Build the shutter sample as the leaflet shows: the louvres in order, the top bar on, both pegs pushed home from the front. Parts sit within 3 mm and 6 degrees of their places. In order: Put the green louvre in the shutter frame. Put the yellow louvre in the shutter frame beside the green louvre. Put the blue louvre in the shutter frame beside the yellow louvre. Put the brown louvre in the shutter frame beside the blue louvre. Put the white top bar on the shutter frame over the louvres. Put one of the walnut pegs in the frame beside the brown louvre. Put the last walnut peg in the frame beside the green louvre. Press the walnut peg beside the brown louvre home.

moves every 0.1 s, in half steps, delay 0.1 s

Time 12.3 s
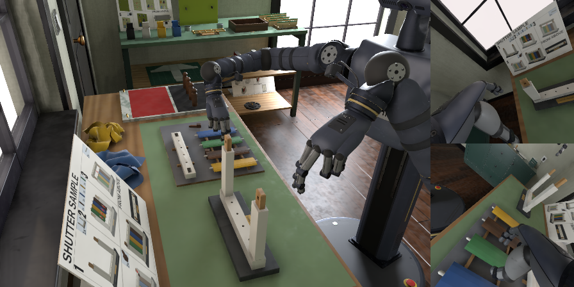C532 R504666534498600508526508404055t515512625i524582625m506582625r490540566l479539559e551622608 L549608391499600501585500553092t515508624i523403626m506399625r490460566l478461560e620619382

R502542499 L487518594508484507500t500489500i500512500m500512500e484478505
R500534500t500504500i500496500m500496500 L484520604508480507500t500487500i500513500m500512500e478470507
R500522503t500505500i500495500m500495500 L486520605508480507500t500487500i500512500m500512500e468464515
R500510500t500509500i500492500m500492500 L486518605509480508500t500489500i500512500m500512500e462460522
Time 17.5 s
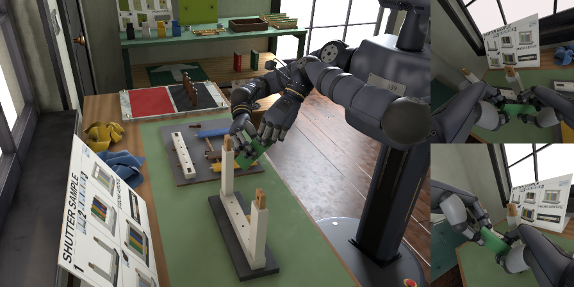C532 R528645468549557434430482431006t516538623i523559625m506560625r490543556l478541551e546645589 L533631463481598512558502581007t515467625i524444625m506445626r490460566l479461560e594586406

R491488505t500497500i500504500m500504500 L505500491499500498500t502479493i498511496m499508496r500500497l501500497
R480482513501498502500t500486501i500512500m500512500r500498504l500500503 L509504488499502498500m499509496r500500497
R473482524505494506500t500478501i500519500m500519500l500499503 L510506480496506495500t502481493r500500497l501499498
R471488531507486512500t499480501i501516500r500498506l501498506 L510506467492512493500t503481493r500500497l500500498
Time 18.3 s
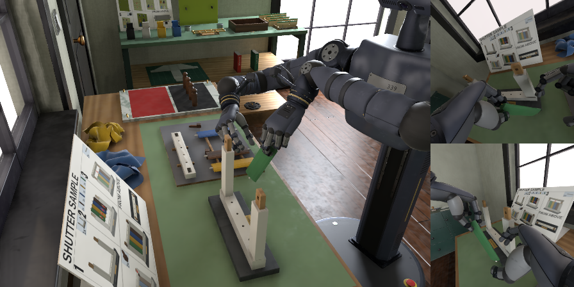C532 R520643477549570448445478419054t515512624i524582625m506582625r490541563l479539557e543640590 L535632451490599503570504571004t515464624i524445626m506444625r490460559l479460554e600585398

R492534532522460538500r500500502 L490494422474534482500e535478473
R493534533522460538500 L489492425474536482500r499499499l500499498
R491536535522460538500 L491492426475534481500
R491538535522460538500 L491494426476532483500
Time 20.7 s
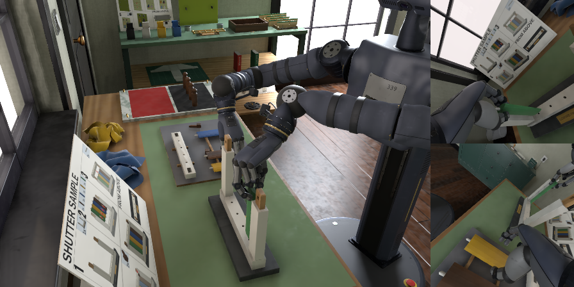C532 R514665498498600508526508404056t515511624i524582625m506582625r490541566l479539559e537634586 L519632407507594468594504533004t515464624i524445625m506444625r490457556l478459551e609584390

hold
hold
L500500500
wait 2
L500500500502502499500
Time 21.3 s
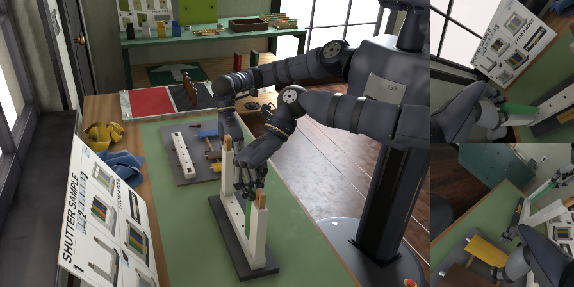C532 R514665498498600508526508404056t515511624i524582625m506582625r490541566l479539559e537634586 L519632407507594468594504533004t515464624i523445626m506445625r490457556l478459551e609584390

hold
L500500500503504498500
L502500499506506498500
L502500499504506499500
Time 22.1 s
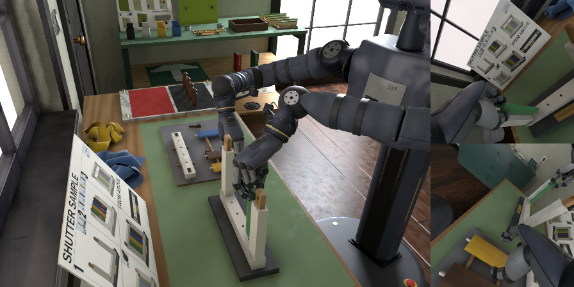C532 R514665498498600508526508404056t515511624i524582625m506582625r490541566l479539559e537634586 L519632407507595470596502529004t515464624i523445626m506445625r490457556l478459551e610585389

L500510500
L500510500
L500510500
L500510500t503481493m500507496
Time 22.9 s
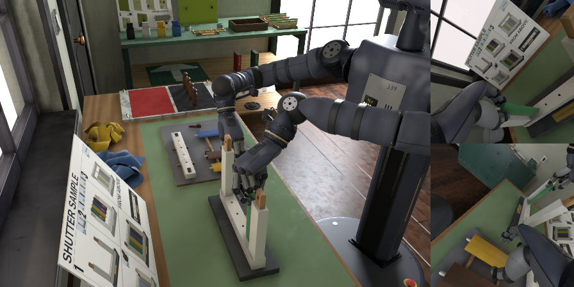C532 R514665498498600508526508404056t515511624i524582625m506582625r490541566l479539559e537634586 L519636407507595470596502529004t515464624i523445626m507445625r490457556l478459551e609587389

hold
hold
L502500499
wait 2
R500508500 Lt502485495i499511496m499506498
R502516499 Lt501494498i500504498m500502499
R502530499 L500494500t500501500i499499500m500499500
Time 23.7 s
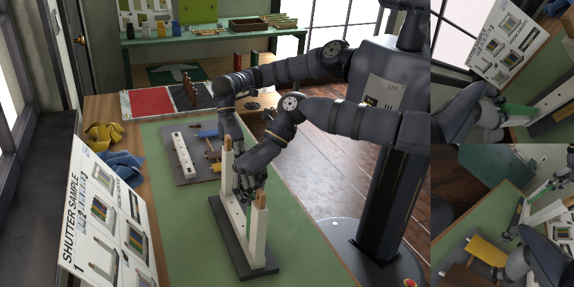C532 R514665498498600508526508404056t515511624i524582625m506582625r490541566l479539559e538634586 L519636407507595470596502529004t515464624i523445626m507444625r490457556l478459551e609587388

R500540497498500501500 L500484500t500502500i499498500m500498500
R500540500 L503464500t500503500i499497500m500497500
R500532500t500505500i500496500m500496500 L507448502t500503500i500496500m500496500
R500520500i500495500 L521444507t500508500i500489500m500491500r500500503l501502502
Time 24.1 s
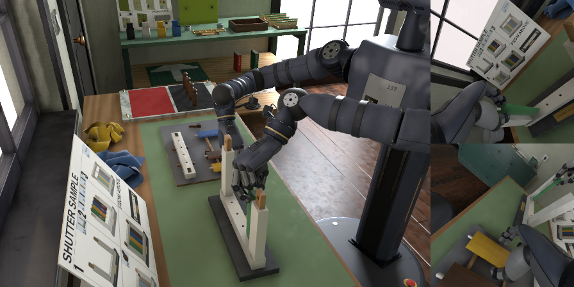C532 R514673498498600507526508404056t515511624i524582625m506582625r490541566l479539559e539637587 L519632407507595470596502529010t515467624i523443626m507442625r490457556l478459551e610585389

R500510500t500509500i500492500m500492500 L537452512t500506500m500492500r500502506l500502505
Rt500501500i500499500m501500500 L552468521503498500500i501494500r500504505l500501504
Rt501506500i499496500m500498500r500500499l500500499 L559484530507494502500r500502505l500499504e532484483
R500500503t501514498i499493499m500494499r500500497l500500497 L549494540511488507500r500499503l501500504e523490487
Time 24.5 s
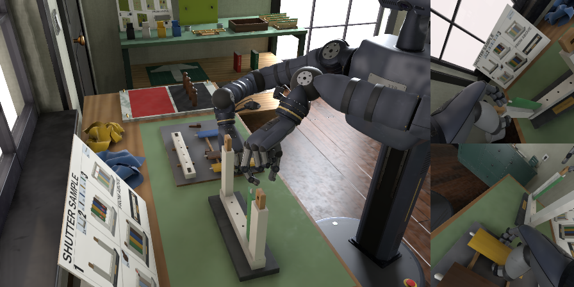C532 R514676497498600507526507404043t515518624i524576625m506576625r490541566l479539559e540638587 L526622410507596471595502530026t515474624i523432626m507433625r490459561l478461555e614580386

R500496503t502520496i499490499m500490498l501500497 L534498547517482512500r500499503l501501504e511496494
R498492501r500500497 L519500554521480514500m499499500r500500502
R500490500t501513497i500491499m500492499r500500497l501501498 L510502558522478516500
R500490500i500492499m500493499l500500498 L510504558522476516500r500501501
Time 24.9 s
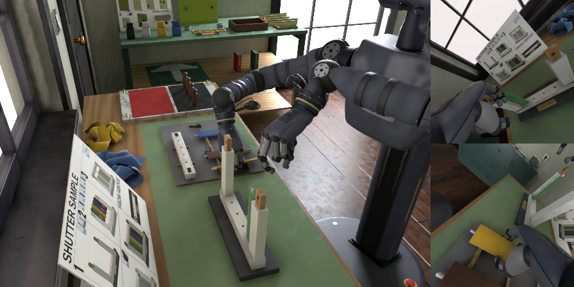C532 R514675498498600507526508404018t517535621i523568624m506568623r490541563l479539556e540637587 L535621420501599483591506541027t515474624i524432626m507432625r490459565l479461559e617579385

R500490500t500506499i500493499m500494499r500500497l500500498 L510504558525476516500
R502482499t500506498i499494499m500494499l500500498 L509504557525476516500
R502472499t500508497m499494499r500501497l500501498 L510502555524478517500
R501462494498506494500t500509497i499495499m499494499l500501498 L510502555524478517500
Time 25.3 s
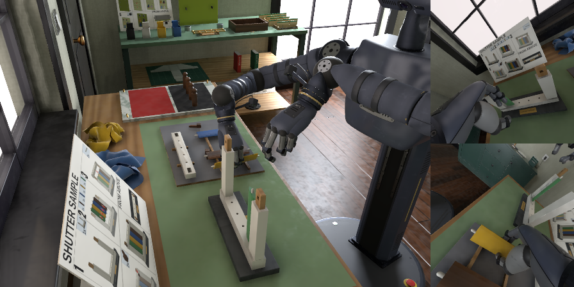C532 R514672498498600507526508404007t517539621i523561624m506563623r490540559l479540554e539636587 L536622434490599501581508558027t515474624i524432626m506432625r490460566l479461559e614582386

R505456486493512488500t500510497i500495499l500501498 L509502557524476517500
R508456474487522477500i500494499m500495499r499501499 L509504557522476516500e475504520
R511462466483532468500t500511496i500493498m500494498r499501499l500501499 L509504557522478516500
R513466462479540463500t500512496 L508502552522478516500
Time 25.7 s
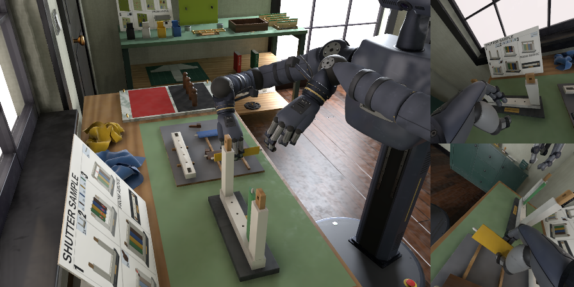C532 R516663494508600502517500401006t517540622i523560624m506561624r490542557l478541551e538636585 L538622447476596515568506573027t515474624i524432626m506432625r490460566l479461559e609584389

R516470459478542459500i499493498m500494498r500501499 L508502549521480514500
R516472459478542459500t500513495 L507502538516484511500
R516472459476540460500i499493498m500493498 L504500525511490507500
R518474458476540460500 L503500513505496504500
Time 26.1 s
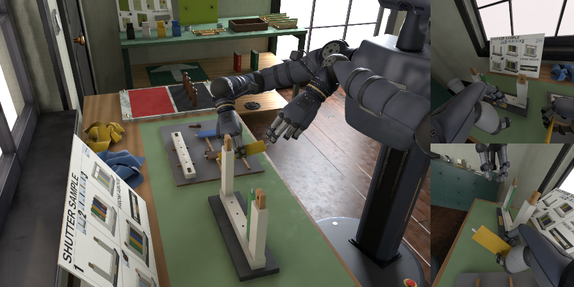C532 R520656485534592479483484403005t517540622i524560625m506560624r490543556l478542551e540639586 L539623458463590524556501583027t515474624i524432626m506432625r490460566l479461559e604586394

R520474457478542459500 L502500503501498502500
R521474458479542460500t501514494i499492498
R522476463479540463500
R518480471481532469500
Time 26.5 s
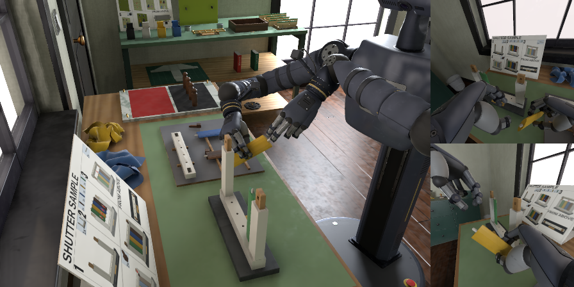C532 R524649474549573452449479417005t517539622i524559625m506560624r490543556l478542551e544644588 L539623459461588525554500584027t515474624i524432626m506432625r490460566l479461559e603586395

R511484479487522477500
R507492487492514486500e504500505
R504498495495508494500e502496506 L500500500
R503498500
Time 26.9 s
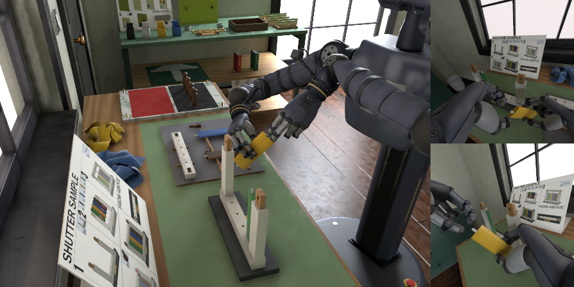C532 R527645468550558435431482430005t517540622i524559625m506560624r490543556l478542551e547646589 L539623459461588525554500584027t515474624i524432626m506432625r490460566l479461559e603586395

hold
R500500500
hold
hold
L498504504500498500500
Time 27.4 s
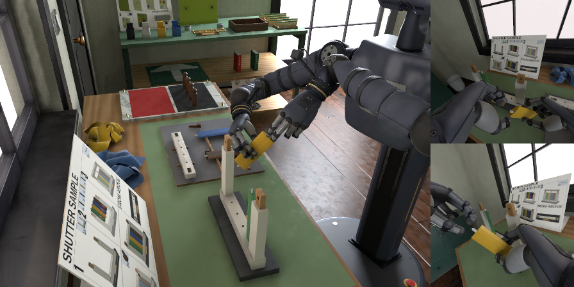C532 R527645468550557434430482431005t517540622i524559625m506560624r490543556l478542551e547646589 L539623459461588525554500584027t515474624i524432626m506432625r490460566l479461559e603586395

L493508508499496498500t500496500i500505500m500504500
L486518511499494498500t500495500i500506500
L481528515500492497500t500495500m500504500
L481532515500494497500t500498500m500501500
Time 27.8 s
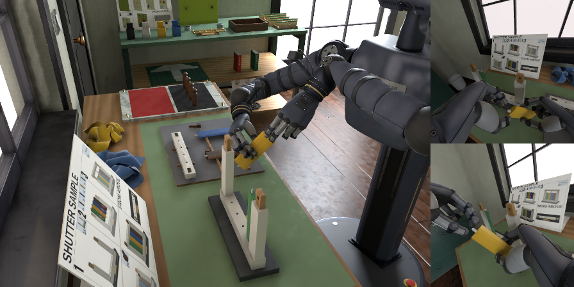C532 R527645468550557434430482431005t517540622i524559625m506560624r490543556l478542551e547646589 L538625461461589524552500586021t515471624i524436626m506435625r490460566l479461559e600587397

L481532512t501492498i499505499m500504499r500500499l500500499e484510518
L486524508t500498500i500502500m500501500r499500500l500499500
L492514503t500493498i500504499m500503499r500500498l500499498
L497506500t499499501i501504500m500503501r500500501l500500501
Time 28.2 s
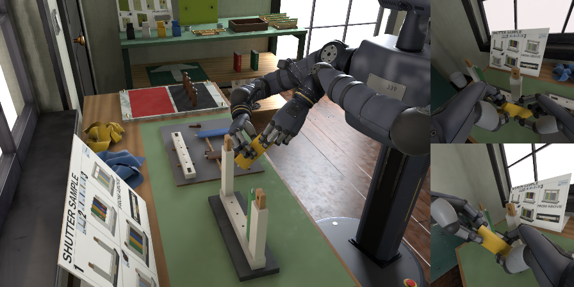C532 R527645468550557434430482431005t517540622i524559625m506560624r490543556l478542551e547646589 L534631463461589523549499587011t516465623i523441625m506438625r490460566l479461559e596590401

Rt501511496i498494498m500494498 Lt500501501i500504500
R500498497t500504499i499498499m500498499 L500498497t500504501i500499500m500504501r500500501
R502498496t500499500i500501500m500501500 L502498496m500505500
R502496496t500498500i501502500m500503500 L502496496m500506500
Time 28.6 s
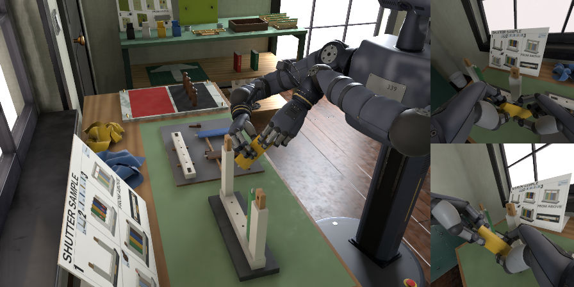C532 R527645468550557434430482431006t517539623i523559625m507560625r490543556l478542551e547646589 L533632463461589523549499587009t515467625i524443625m506441626r490460566l479461560e596590401

R499494498t500497500i501503500m500504500 L504496495m500506500
R486486505t500497500i500504500m500504500 L507500492t500495499i500501500m500502499
R475480517501498502500t499486501i500512500m500511500r500500503l500498504 L509506488499502498500t501486496i499505498m500503497r500500498l500500498
R464482535505492506500t499478501i500519500m500518500r500499504l500499503 L507506479495508496500t502480493i498509497m500506495r500500497l501500497
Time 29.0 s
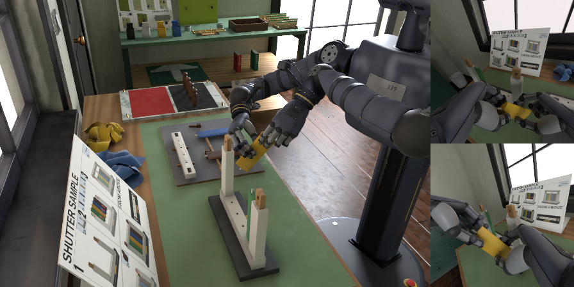C532 R526643468550557434430482431013t517535623i524563625m507564625r490543556l478542551e546645589 L534632462461589523549499587009t515468625i524441625m506447626r490460566l479461560e597590400

R461490554508486514500t499480501i500516500r500498507l501498505 L504504469489516493500t501481493i498509497m499509495r500500497
R465502573510480520500m500508500r500499504l500500503 L496498460486524488500r500500497l501499497
R472514585514474525500r500501503l500500503 L487492451481532485500r500500497
R474524591518468529500t500498500r500500502l500500502 L484490447476536483500r500500497l500500498e532476475
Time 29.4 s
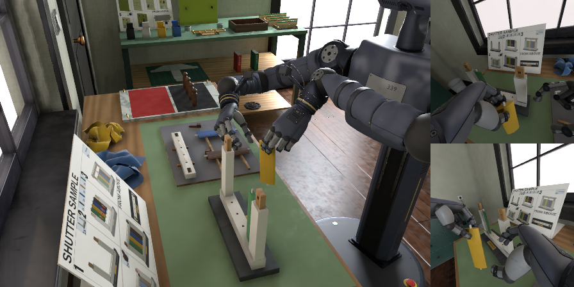C532 R518642480550565443439479424053t515513624i524582625m507582625r490541563l478540556e546640593 L535633455469593520559502581005t515464624i523443625m505446625r490460563l479461556e602589395

R474530594517466532500r500500502 L485490445476538483500r500500497l500500498e531474478
R475530595517466532500l501500501 L485492445476538483500
R478526596519468531500r500499501l501500501 L484492447477538480500r500499497l500499498
R477528594519468531500r500499501 L484492447475538481500
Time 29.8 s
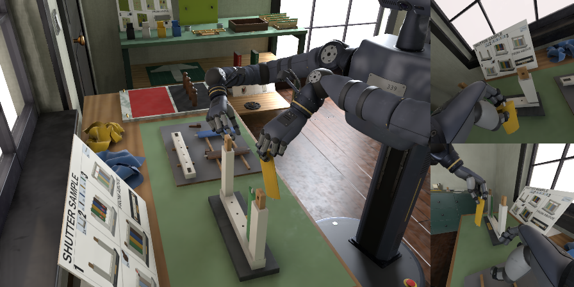C532 R513648501544582463464479409056t515512624i524582625m507582625r490541565l478540558e548634600 L532631443486599509580506560005t515464624i523443625m505446625r490460559l479460554e609585389

R477530594519466531500r500499501l500499501 L482494448476538483500
R477530594519466531500 L479498448481532485500r500499499l500499499
R477532597520468532500 L478502449483526488500
R476532600520468532500 L479506453489518493500
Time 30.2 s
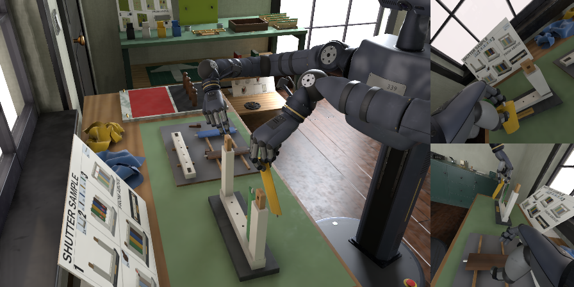C532 R507655523529594485492486401056t515511624i524582625m507582625r490540566l478539559e550627606 L528630431500600494594502535005t515464624i523443625m505446625r490459557l478459552e612583388

R477530597519466531500 L479508460495510496500r499499499l500500499
R480528584517470528500 L485506471
R483524572514476525500 L492504483
R489514551511482517500 L497502492
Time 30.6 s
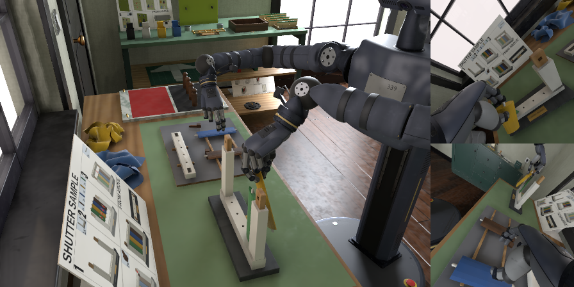C532 R501662544508600502517501401056t515511624i524582625m507582625r490540566l478539559e554619612 L524631422503599489596500526005t515464624i523443625m505446625r490458556l478458551e612585387

R495508529507488509500
R497504512
hold
hold
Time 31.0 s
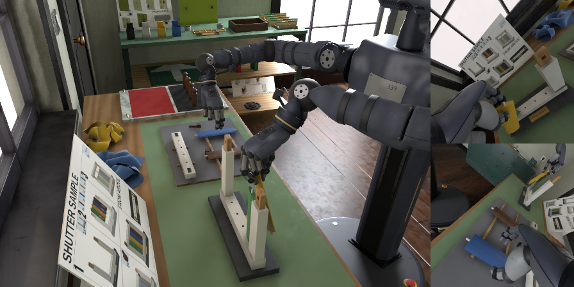C532 R499664553499600508526508404056t515511624i524582625m507582625r490540566l478539559e555615614 L523632421503599489596500527005t515464624i523443625m505446625r490458556l478459551e612585387

hold
L500498500504502502500
L500498500509504505500t500483494r500499500
L497498500517508509500e525510480
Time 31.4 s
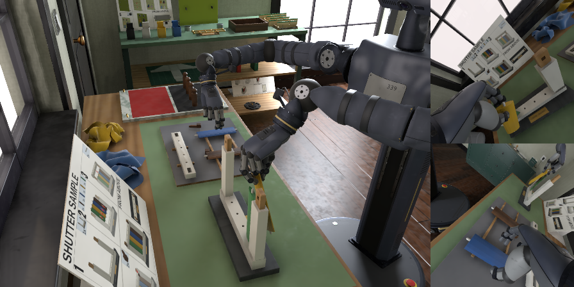C532 R499664553499600508526508404056t515511624i524582625m507582625r490540566l478539559e555615614 L523632421502600491597501526005t515464624i523443625m505446625r490458556l478459551e613586386

L494498499524510512500
L494498499525508513500
L494498499527508515500
L496496501527510515500
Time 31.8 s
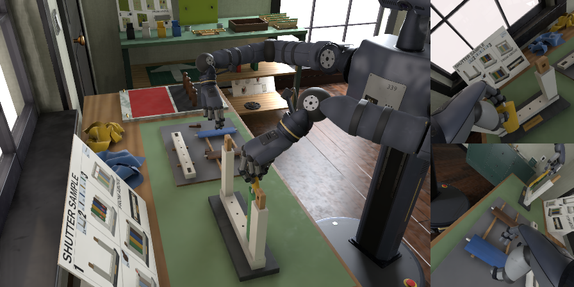C532 R499664552499600508526508404056t515511624i524582625m507582625r490540566l478539559e555615614 L522631422493599508598505520005t514464624i523444625m505446625r490457556l478459551e618590382

L496498501525508513500
L497500500519506511500
L496500498513504507500
L490500497508502504500
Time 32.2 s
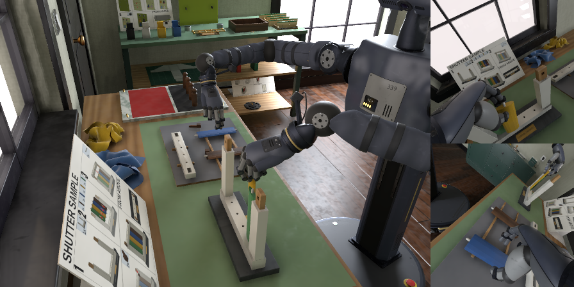C532 R499664552499600508526508404056t515511624i524582625m507582625r490540566l478539559e555615614 L520631423485596525598511515005t514464624i523444625m505446625r490457556l478459551e623596378

L485500497
L479502496
L479504496
L488504497
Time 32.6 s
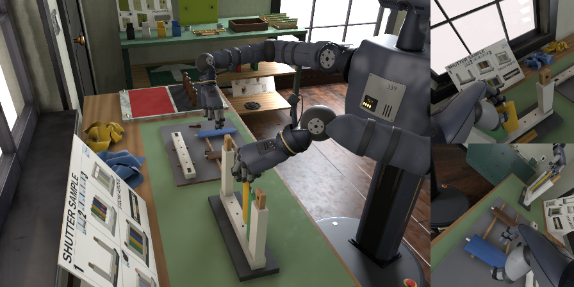C532 R499664552499600508526508404056t515511624i524582625m507582625r490540566l478539559e555615614 L516631422485595527598512515005t514464624i523444625m505446625r490457556l478459551e622598379

L496502498
hold
hold
L500502500
hold
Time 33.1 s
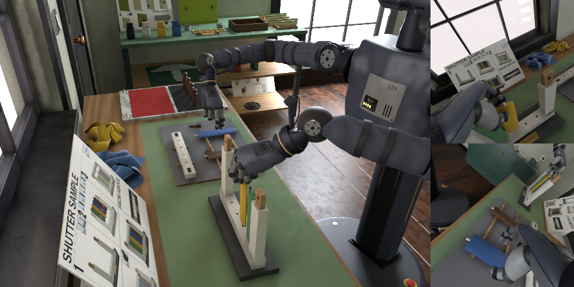C532 R499664552499600508526508404056t515511624i524582625m507582625r490540566l478539559e555615614 L515632422484595527598512515005t514464624i523444625m505446625r490457556l478459551e620598379

hold
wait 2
L500502500502498499500
L499502498500496497500
L497502500500496497500
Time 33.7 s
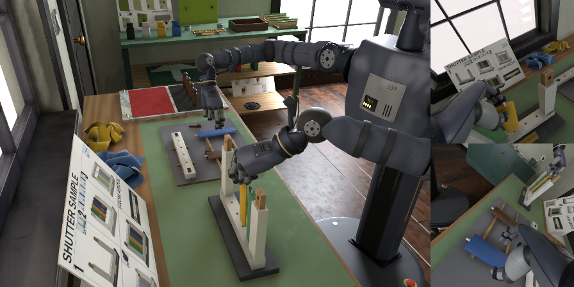C532 R499664552499600508526508404056t515511624i524582625m507582625r490540566l478539559e555615614 L515632422485595528598511516005t514464624i523444625m505446625r490457556l478459551e620598379

L498502501
L500506500
L502508499
L502510499
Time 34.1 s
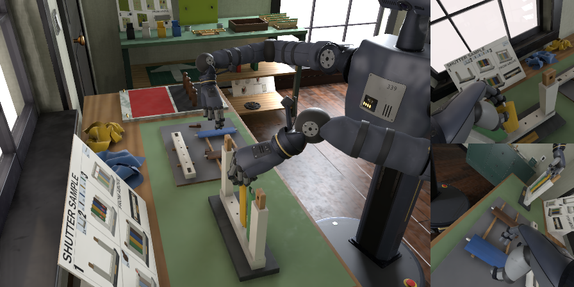C532 R499664552499600508526508404056t515511624i524582625m507582625r490540566l478539559e555615614 L515633422485595527598510518005t514464624i523444625m505446625r490457556l478459551e620598380

L501508502
L500504500
L502500496
L502500493
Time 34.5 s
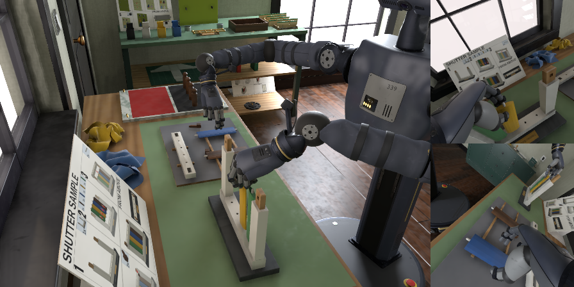C532 R499664552499600508526508404056t515511624i524582625m507582625r490540566l478539559e555615614 L515635422485595528598510518005t514464624i523444625m505446625r490457556l478459551e620599380

L503500490
L503500490
L503500490
L504500489e509496495
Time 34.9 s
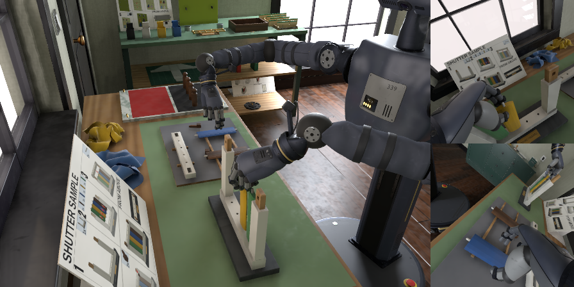C532 R499664552499600508526508404056t515511624i524582625m507582625r490540566l478539559e555615614 L516635420485595528598510517005t514464624i523444625m505446625r490457556l478459551e621600379

L504500489e509496495
R501500502 L504498492e508496497
L501500494
hold
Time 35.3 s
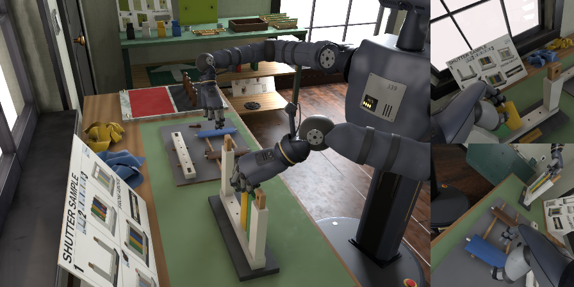C532 R499664553499600508526508404056t515511624i524582625m507582625r490540566l478539559e556615614 L516635418485595528598510518004t514464624i523444625m505446625r490457556l478459551e622599378

hold
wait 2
L503502500500498500500
L502504499500496500500
L500506500500494500500
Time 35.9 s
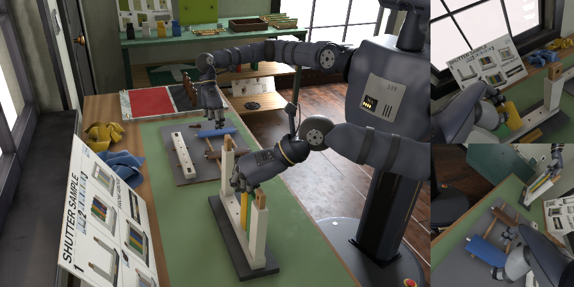C532 R499664553499600508526508404056t515511624i524582625m507582625r490540566l478539559e556615614 L516635418485595528598510518004t514464624i523444625m505446625r490457556l478459551e622599378

L500506500
L500502500498498501500
hold
hold
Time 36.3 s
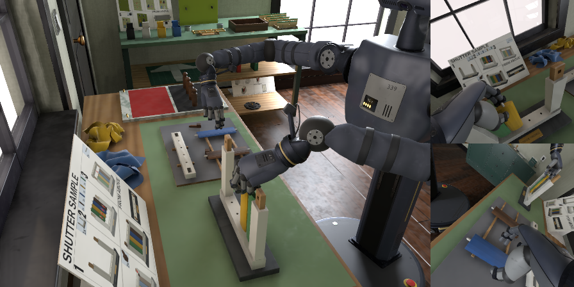C532 R499664553499600508526508404056t515511624i524582625m507582625r490540566l478539559e556615614 L516636418484595527597511521004t514464624i523444625m505446625r490457556l478459551e622599378

R500508497e501494502 Lt501488496i499506498m500507497
R500518497498500501500e501496502 Lt500496499i500502499m500502499
R500532497 L500496500t500501500i500499500m500499500
R500544497 L500486500t500502500i500498500m500498500
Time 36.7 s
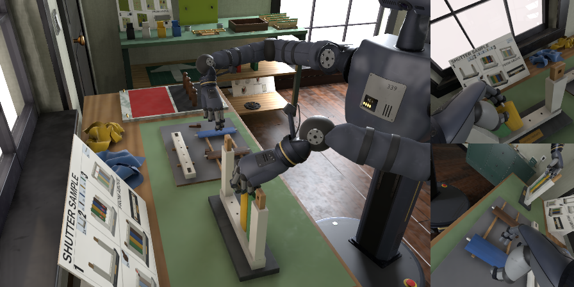C532 R499666552498600508526508404056t515511624i524582625m507582625r490540566l478539559e556614614 L516636418483595527597511521005t514465624i523443625m505445626r490457556l478459551e622599378

R500542497 L500464503t500503500i500497500m500497500
R500534500t500505500i500496500m500496500 L505448504t500504500i500496500m500496500
R503522500i500495500 L521444507t500507500i500492500m500489500r500502503l501501504
R502512499t500509500i500491500m500492500 L537452509r500502506l500501503
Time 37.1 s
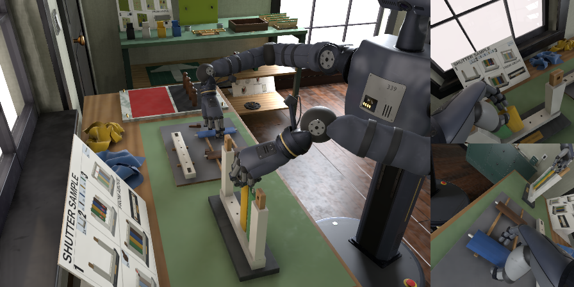C532 R499675552498600507526508404054t515512624i524581625m507581625r490540566l478539559e556619613 L516629418484595527597511521012t514468624i523440625m505442626r490457556l478459551e622596378

R500506500501500502500t500501500i500499500m500500501 L552468518502496499500i500495501m501494500r500500505l501502506e535478486
Rt500506500i499496500m500498500r500500499l501500499 L559484530504490499500t501501501r500500502l500500503e537480486
R501504504t501513498i499492499m500494498r500500497l501500497 L552492543506482501500t501501500r500500502l500500503
R500500503t501520496i499488499m499491498 L541498552507476499500t501500500r500500502l500500502
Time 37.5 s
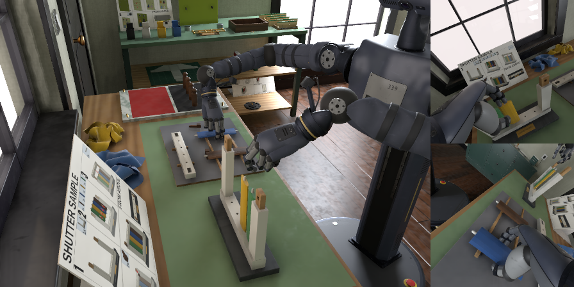C532 R500676551498600507526507404044t515518624i524578625m507576625r490540566l479539559e556619613 L527622422482595527596511525026t514474624i523433626m506432626r490458562l478460556e629592376

R498498501m499492498r500500497l501500497 L527500558509470498500r500500502
R500494500t501512497i499491499m500492499r500500497 L518502559510466500500r500500502l501500501
R500490500t500508498i499493499m500493499r500500497l500500498 L514502560510466500500l501500501
R500488500t500506499i500494499m500494500r500500497l500500498 L514502563510466500500
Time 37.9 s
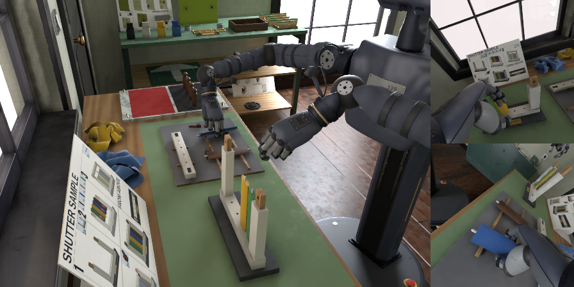C532 R500675552498600508526508404013t517538620i523565624m506566623r490540562l479539556e556619613 L534621434476593529588509546026t515474624i523432626m506432626r490459564l478460558e627590377

R500482500t500506499i500495499m500494499r500500497l500501498 L515502562511464501500r500501501
R500474497t500507498m500493498r500501497l500501498 L514502560511464501500
R504464489498502497500t501509497i500495499m500493498l500501498 L515502559510464500500r500501501e442478543
R507458477495508494500 L516502556508466501500
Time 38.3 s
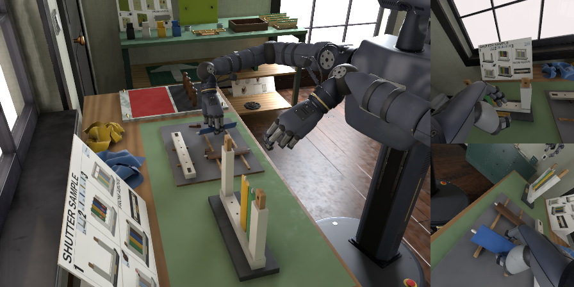C532 R500671552498600508526508404007t516540621i523561624m506562624r490540558l479540553e556617614 L537622448467590528573505569026t515474624i523432626m506432626r490459565l479460559e616587384

R514460453491516485500t501509497m499493498r499501499l500501499 L513502549507472499500
R523466429487522477500t500510497i499495499m499492497 L507500535506480498500
R528474412485528471500r500502499l500501499 L502500519504488499500
R527476405484530469500t501511496i499494499m500492497 L502500509
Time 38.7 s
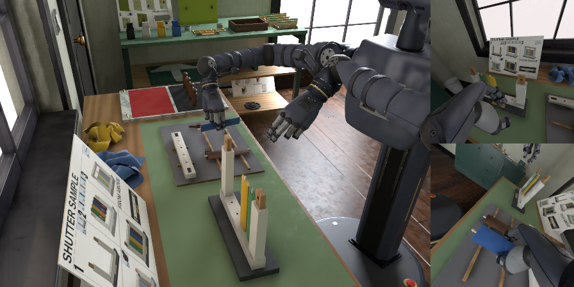C532 R503663541509600501515499401006t517540621i523560624m506562624r490541556l478541551e554620612 L539622458461589526556501583026t515474624i523432626m506432626r490460566l479460559e605584393

R528478402484532469500m500491497 L502500503500498500500
R528478402484532469500t501511496
R529478404481532469500t501512496i499493498m500490496r499501500
R530476405481532469500
